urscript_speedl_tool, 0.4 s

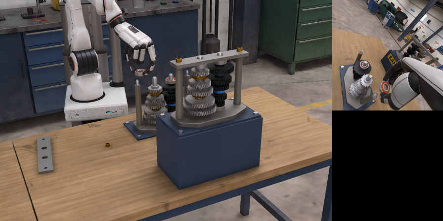R -116 594 1656, -1 100 -2, 89 0 -46, 37, tips 21 36 176, 34 94 178, 8 94 178, -14 61 79, -31 59 72. Base. Camera 1676, -1 43 91, 100 2 0

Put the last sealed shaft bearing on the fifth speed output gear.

speedl(in_tool([0.139, 0.047, 0.029, 0.00, 0.01, -0.10]), a=5)
rq_move(215)
set_thumb([0.000, 0.000, 0.000])
set_index([0.000, 0.000, 0.000])
set_middle([0.000, 0.000, 0.000])
set_ring([0.000, 0.000, 0.000])
set_little([0.000, 0.000, 0.000])
set_base([0.000, 0.000, 0.000])
